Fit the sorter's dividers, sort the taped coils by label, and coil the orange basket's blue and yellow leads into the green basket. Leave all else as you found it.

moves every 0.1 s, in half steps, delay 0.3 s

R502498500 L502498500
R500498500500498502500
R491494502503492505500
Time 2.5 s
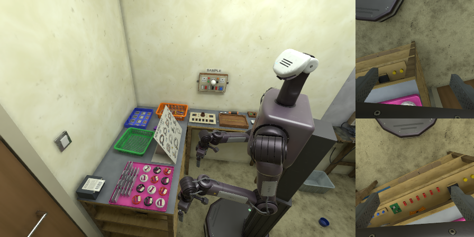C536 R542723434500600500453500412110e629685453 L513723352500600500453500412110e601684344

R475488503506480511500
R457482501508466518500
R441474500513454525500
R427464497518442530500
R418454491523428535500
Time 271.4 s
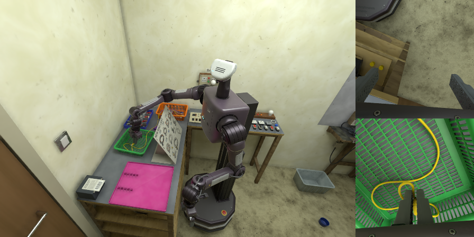C536 R409743493484599503570514430006e479654531 L518747356500600500520500402110e591708406

R501514515506508499500
hold
hold
hold
hold
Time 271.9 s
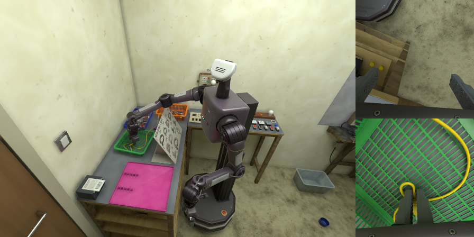C536 R407750499485598514560520423006e479657522 L518747356500600500520500402110e591708406

hold
R503498505
hold
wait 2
R502498500500500500510
hold
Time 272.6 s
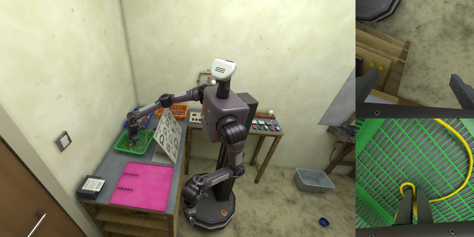C536 R407750500485598514560520423006e479657522 L518747357500600500520500402110e591708406

hold
hold
hold
hold
R504490501
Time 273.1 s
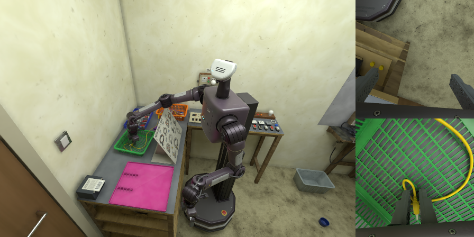C536 R407750500485598514560520423016e479657522 L518747356500600500520500402110e591708406

R504476501
R502452502
R502426500500500502500
R498420508496498507500
R492432521490494516500e511468576
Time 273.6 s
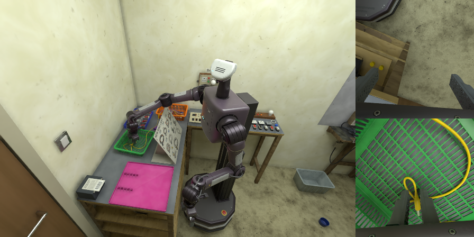C536 R407745500485598514560520423016e478654525 L518747356500600500520500402110e591708406

R495448542488492520500e525476597
R510460570490492518500
R526468593495496513494
R540472604498500508500
R547480608498502502500
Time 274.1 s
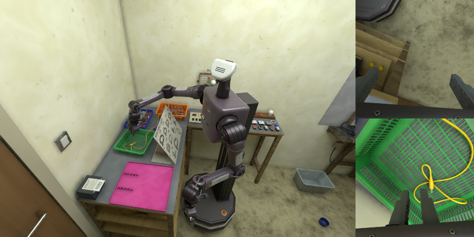C536 R406728509471596506561524425016e484647549 L518747356500600500520500402110e591708406

R549486610498506498500
R548492612499510496500
R548496612497512493500
R550494613497514493500
R557492610497516493500
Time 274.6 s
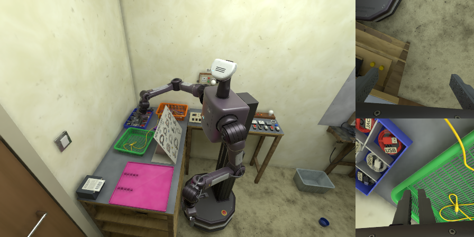C536 R418723540469595506558523422010e502644572 L518747357500600500520500402110e591708406

R564494605495518493500
R567494602495522495500
R569494602497524495500
R569492602497524493500
R576494596495526493500
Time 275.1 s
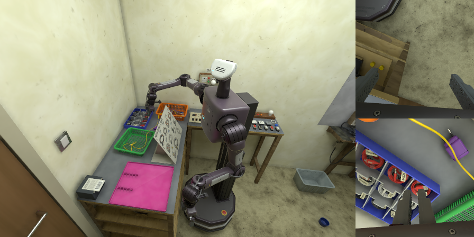C536 R434722570476597506545517412010e521639584 L518747357500600500520500402110e590708406

R589496582493526492500
R601494564493526492500
R613494544492526490500e577476512
R619496535492526490500e580482507
R622498534492528490500
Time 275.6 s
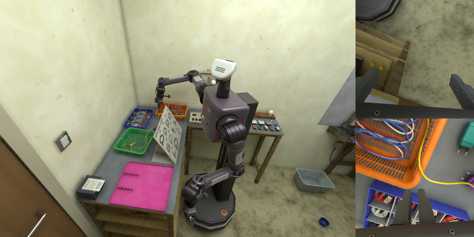C536 R457721595484599506523510403010e539632589 L518747357500600500520500402110e590708406

R621506535492526488500
R617516537494524489500
R610534533496522491500
R597554526497518493500e536498493
R568572518497514493500
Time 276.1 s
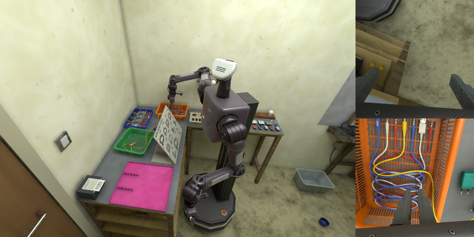C536 R491722605495600502498501400010e561626589 L518747357500600500520500402110e590708406

R529584508
R506578499500502498500
R500554498
R502526498
hold
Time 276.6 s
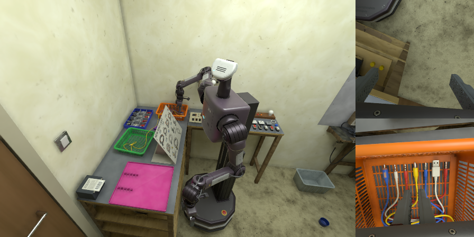C536 R505742609500600499487500401010e561628589 L518747357500600500520500402110e590708406

R504498499
hold
hold
hold
R500498498
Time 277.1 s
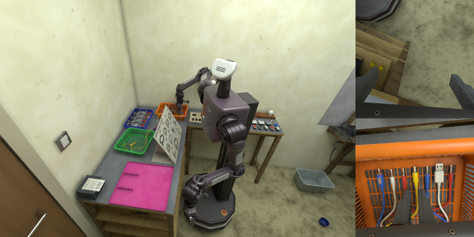C536 R505746609500600500487500401010e559628589 L518747357500600500520500402110e590708406

R499498496
hold
hold
hold
R502482498
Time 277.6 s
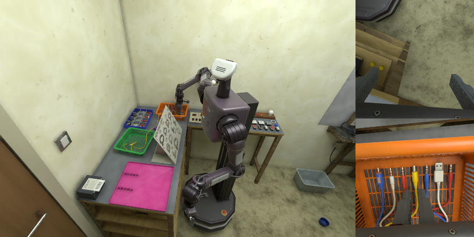C536 R505746609500600500487500401010e559628589 L518747357500600500520500402110e590708406

R502464498
R502436498
R493416494e536486493
R459418483499494504500e511498498
R420432471498486508500e474508505
R393454463496474509500e445514509
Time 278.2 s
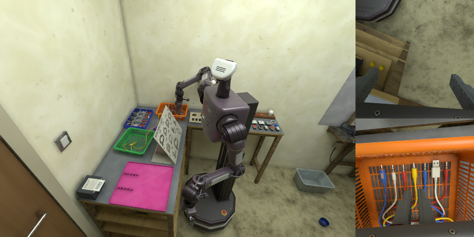C536 R505735609500600500487500401010e565626588 L518747357500600500520500402110e590708406

R384476459496464509500e425522509
R382494457498452510500
R382500457500442512500
R389504463501436513500
R395504466503432513500
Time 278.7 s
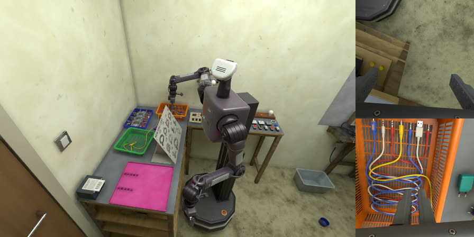C536 R479722600493600496511497401010e550630590 L518747357500600500520500402110e590707406

R403502464503430513500
R414500460505430513500
R431498449505430513500
R445498440506430511500
R454496435508430512500
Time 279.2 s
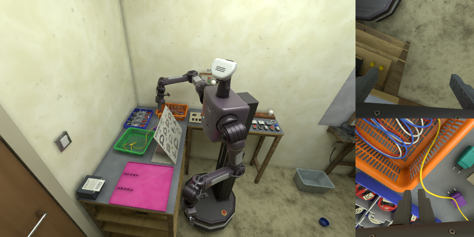C536 R449724590486599491569503427010e528636586 L518747357500600500520500402110e590707406

R458496436507430514500
R462496437507430514500
R464498439508430512500
R464498439508430512500
R466496440508430512500
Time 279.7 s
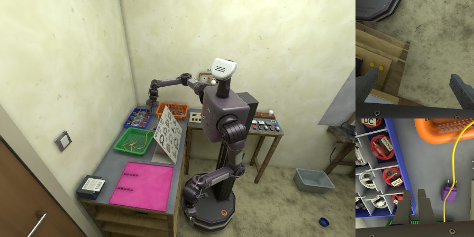C536 R433724574482597485598516487010e517640582 L518747357500600500520500402110e590707406

R468494440510430512500e461500473
R472496439510430512500e457494473
R476494438510432512500
R479494436512432513500
R483496433512430513500
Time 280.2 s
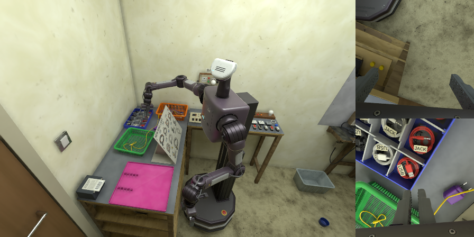C536 R423724557483597481581525553010e506640575 L518747357500600500520500402110e590708406

R484496429512430511500
R484494427512432511500
R487494426512432511500
R485494423512430511500
R482496421512430513500
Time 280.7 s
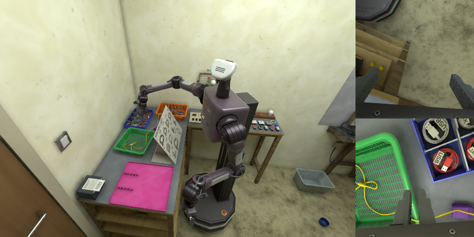C536 R416723537486597481521522595010e497639567 L518747357500600500520500402110e591708406

R480502412512432513500
R478510408514434513500
R476526401514438513500
R477546405512446511500
R488570440509464506500
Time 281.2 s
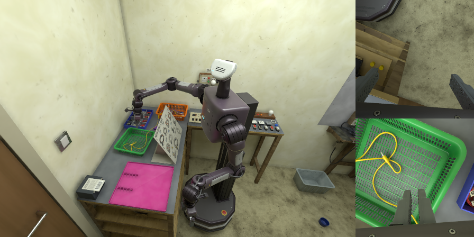C536 R411723516487598483461510591010e486638553 L518747357500600500520500402110e591708406

R500584482504482503500
R504568503
R503542505500500502500
R504516503
R504504501
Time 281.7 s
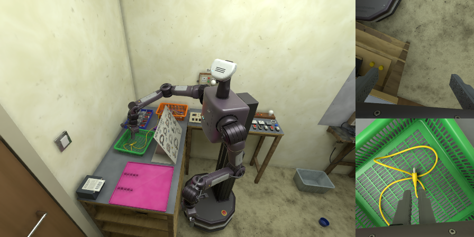C536 R407741500486598486430500572010e480646538 L518747356500600500520500402110e591708406

hold
hold
hold
hold
R504496501
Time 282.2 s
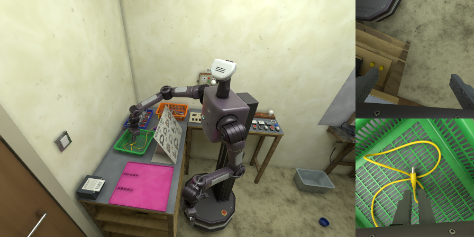C536 R407745500486598486430500572010e480647538 L518747357500600500520500402110e591708406

R504496503
hold
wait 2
R508508502
R512518502
R508526502
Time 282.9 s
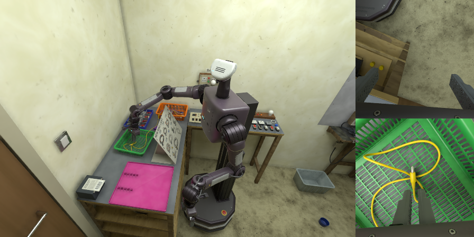C536 R407744501486598486431500572010e480647538 L518747357500600500520500402110e591708406

R502528498
R499524496
R499516496
R502506498
hold
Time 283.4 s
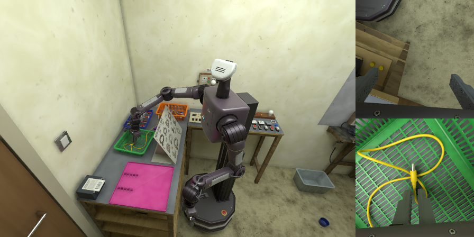C536 R408751501486598486431500572010e480651536 L518747357500600500520500402110e591708406

hold
hold
R502498500500500500490
hold
hold
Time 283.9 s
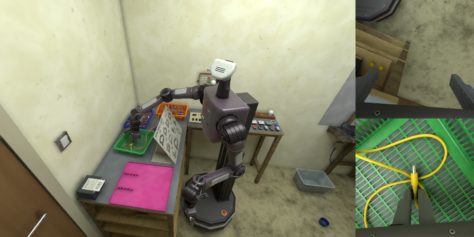C536 R407752500486598486431500572010e480651535 L518747357500600500520500402110e591708406

hold
hold
hold
hold
hold
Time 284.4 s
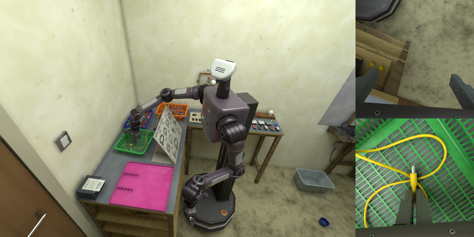C536 R407752500486598486431500572004e480651535 L518747357500600500520500402110e591708406

R502484500
R502468498
R503452496502500500500
R504442493504498501500
R503430484506496501500
R502422480507496504500
R502412472507496508500e492452498
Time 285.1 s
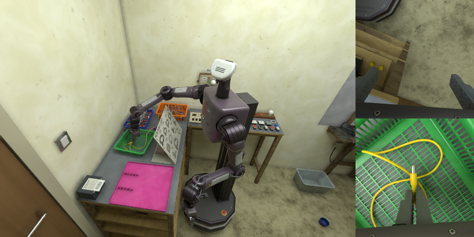C536 R407743499485598488430499571004e480646538 L518747357500600500520500402110e591708406

R501404465508492512500
R499396457507490516500
R498390453504488521500
R496388448501488527500
R498390449499488526500
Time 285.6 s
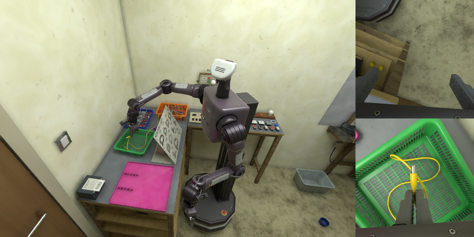C536 R407718491477597493426487566004e480633540 L518747357500600500520500402110e591708406

R499388447498488528500
R498386449498490530500
R500384453496492530500
R502384460496494530500
R502388470495496532500e513462507
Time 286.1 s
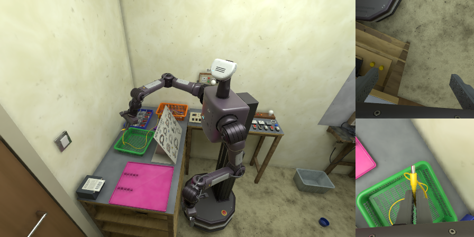C536 R405686476453587489426467558004e482622543 L518747357500600500520500402110e591708406

R504400480494500529500
R504426491494502521500
R503456496498500512500
R500480500499500506500
R502494500
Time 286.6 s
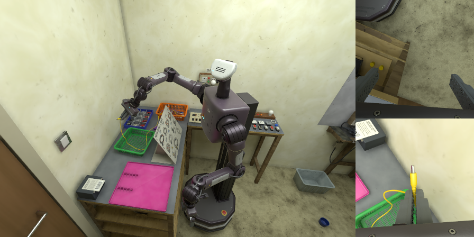C536 R406659469432571484435451559004e486613546 L518747356500600500520500402110e591708406

hold
hold
hold
hold
hold
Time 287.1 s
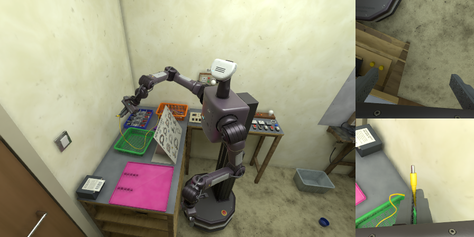C536 R406656468430569484437450559004e486612546 L518747356500600500520500402110e591708406

hold
hold
hold
hold
hold
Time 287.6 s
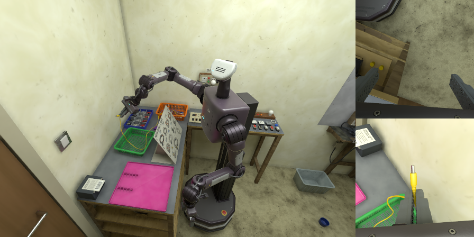C536 R406656468430569484437450559004e486612546 L518747356500600500520500402110e591708406

hold
hold
hold
R491510502
R478522506502502498500
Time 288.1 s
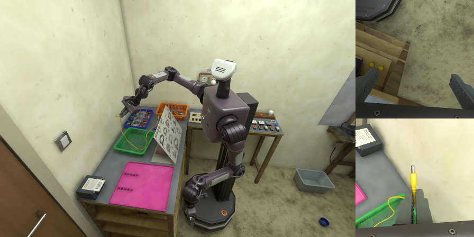C536 R406656468430569484437450559004e486612546 L518747356500600500520500402110e591708406

R459542512505502497500
R443558521505504497500
R438568534504506499500
R441568549504506503500
R448566563502506502500
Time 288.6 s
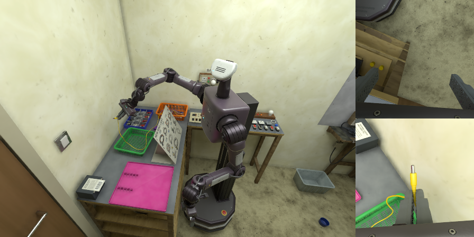C536 R396666471431572487436450559004e483616543 L518747356500600500520500402110e591708406

R458566573502506502500
R475566581502504498500
R493564584503504495500
R506564587504502491500
R513564586502502488500e514512530
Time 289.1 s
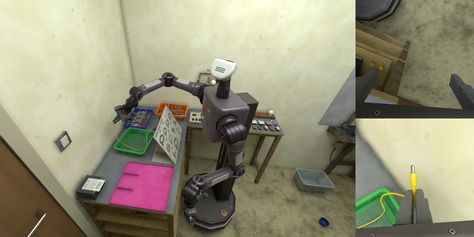C536 R383685489431572493440448560004e483625547 L518747357500600500520500402110e591708406

R517566587499508485500e513514525
R522564582493514482500
R545568569485526472500
R567566553478540467500
R576560536477550465500
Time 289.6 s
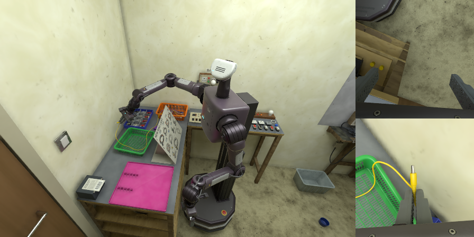C536 R386704513440580497438456565004e488630556 L518747357500600500520500402110e591707406

R577556522477554465500
R575550514476556466500
R576548510480558469500
R579544502481560474500
R583542493482562480500
